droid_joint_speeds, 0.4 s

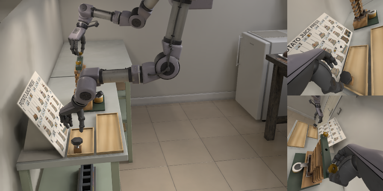R joints 28 29 72 60 -88 -66, 550 -402 291, 0 0 -100, 50 87 0, 30, tips 15 25 124, 23 71 125, 5 69 125, -12 43 56, -28 40 50. L joints 5 1 82 27 -59 -45, 482 211 127, 0 0 -100, -79 61 0, 54, tips 15 -12 124, 24 -81 125, 5 -81 125, -11 -40 66, -27 -38 59. Torso joints 710. Base. Camera 205 1438 757, -1 -93 -37, -100 2 -2

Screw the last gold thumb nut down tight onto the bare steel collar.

[0.00, 0.00, 0.00, 0.00, 0.00, 0.00, 0.71, -0.001, -0.013, 0.004, 0.001, -0.009, 0.000, 0.000, -0.011, 0.002, 0.000, -0.007, 0.027, 0.002, -0.005, 0.023, 0.00, 0.00, 0.00, 0.00, 0.00, 0.00, 0.44, 0.000, 0.000, 0.000, 0.000, 0.000, 0.000, 0.000, 0.000, 0.000, 0.000, 0.000, 0.000, 0.000, 0.000, 0.000, 0.000, 0.000, 0.000, 0.000]
